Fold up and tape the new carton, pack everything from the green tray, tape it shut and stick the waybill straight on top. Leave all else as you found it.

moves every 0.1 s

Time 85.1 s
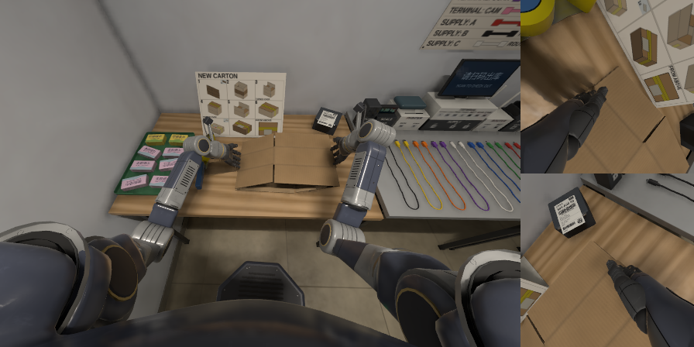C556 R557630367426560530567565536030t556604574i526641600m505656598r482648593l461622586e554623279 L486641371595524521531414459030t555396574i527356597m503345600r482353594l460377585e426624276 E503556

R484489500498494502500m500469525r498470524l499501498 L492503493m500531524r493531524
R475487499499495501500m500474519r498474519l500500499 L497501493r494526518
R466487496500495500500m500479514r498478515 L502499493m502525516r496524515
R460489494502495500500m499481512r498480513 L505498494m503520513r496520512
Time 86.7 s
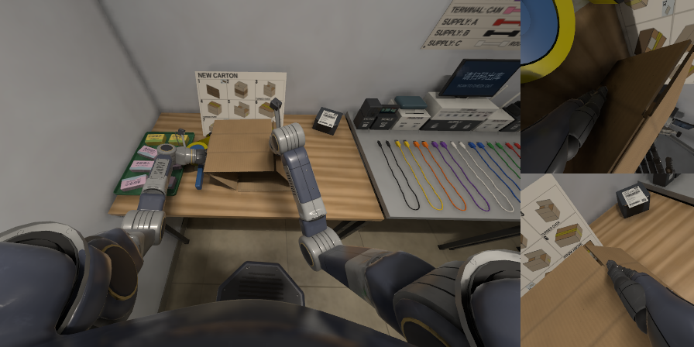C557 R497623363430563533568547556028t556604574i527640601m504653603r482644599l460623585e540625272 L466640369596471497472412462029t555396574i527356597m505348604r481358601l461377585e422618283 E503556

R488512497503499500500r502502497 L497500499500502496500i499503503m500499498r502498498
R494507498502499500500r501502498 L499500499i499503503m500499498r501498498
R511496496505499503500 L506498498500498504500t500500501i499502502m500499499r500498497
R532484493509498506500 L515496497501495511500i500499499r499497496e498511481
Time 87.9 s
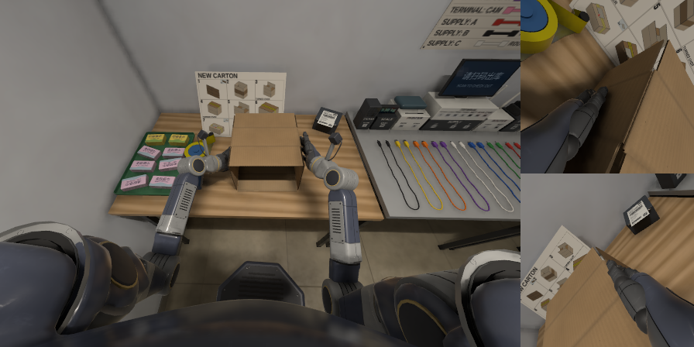C557 R524621359413520545549537579028t556604574i526641601m504653602r482645596l460623585e552633242 L484641363593526526537437431029t555396574i526356596m505346602r482354595l461377585e435632255 E503556

R501525497517500501500 L505496491526496503500
R499527498517500500500i500503496 L503495493527496501500
R500524499515500499500i500503496 L503495495525497500500i501500500
R500520499512500499500t499500500i500503495 L502496496522498500500
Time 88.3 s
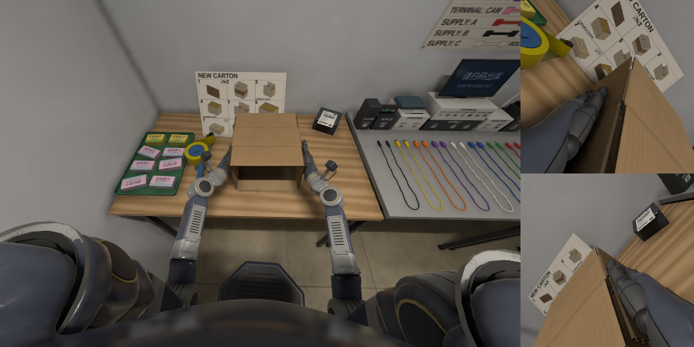C556 R524631358413508548549516586028t556604574i527641600m504653602r482644597l460623585e553633233 L486639361590516540543469415030t555396574i526356596m504346601r482355597l461377585e450633240 E503556

R499516500511500500500i500503495 L501498497520500499500t501500500
R498513500510500500500t501500500i500500498 L501501497519500499500i501501501
R498510500510500500500t502499500i500502497 L501503497519500499500t501501500i500501500
R497507500508500500500 L503502498514500500500t499500500i500501501
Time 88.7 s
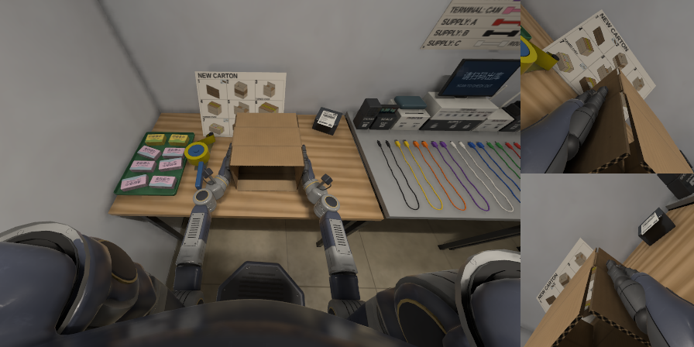C556 R524637359413501549549503587029t556604574i527642600m504653602r482644597l460623585e553633233 L486639360590503543544494410030t556396574i527356596m504346601r482355597l461377585e453633237 E503556

R494503500t499500501 L506500499507500500500
R492499499t502500501i499502496 L506499499i501501502m500501501
Ri499502496 L506498498t499500501
Rt496501501i500502496 Li501502502
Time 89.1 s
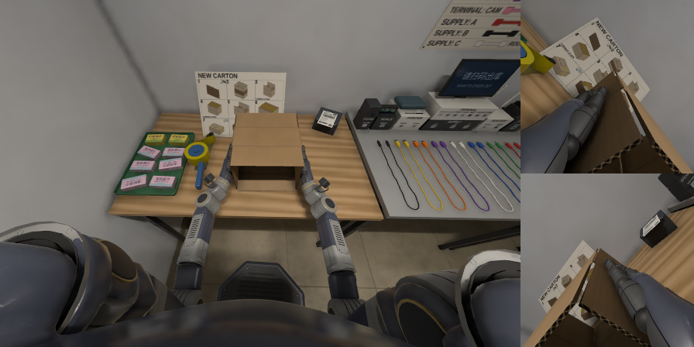C556 R524638359414499550550500586031t560602574i526643598m504653602r482644597l460623585e553633234 L487639361589500545545499411030t555395573i527356596m504346601r482355597l461377585e453633237 E503556

Rt496501501i500501496 Lm501502502r500501501
Rt494502501i500501496 Lt500501502
R495494499497498500500t497501501i500501498r500501499 L506493498498502501500
R495484500493498500500t497501501i500500501 L507484499494502501500t500501502i501502502m501502502
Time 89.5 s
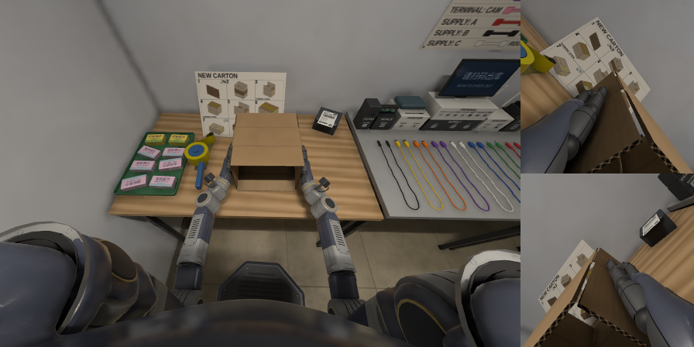C557 R524638359413500550550502587029t556604574i526644595m504654602r482645597l460623585e553633233 L487639361589501545545498411030t555396574i527356596m504346601r482355597l461377585e453633237 E503556

R495477501491498500500t497500502i500498503r500500501 L508477500491501501500m501502503
R496475502490498500500t498500502i500499502m500500499 L509475500490501501500i501502503
R496475503488498500500t499499502 L509476501489501501500i501503503
R496477503487498499500m500499500 L509476501488502501500
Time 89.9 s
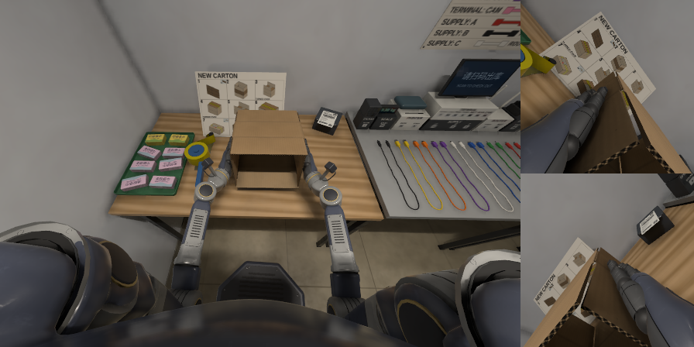C556 R524629360413507549549516586029t554605574i526644596m504654601r482646597l460623585e553633235 L488630362589508545546484413030t555396574i527356596m504346601r482355597l461377585e451633238 E503556

R496477504487498499500m500500501 L508476502488501501500m501502503
R496474506484497500500 L509474503485501501500t501502502i501503504r501502502
R498472508481497500500t500498502i500500499r500499501 L509471504481501501500m502503503e461497546
R499472510478497499500t501498503m500499501 L509471506478500501500i500503504m502505505e457490560
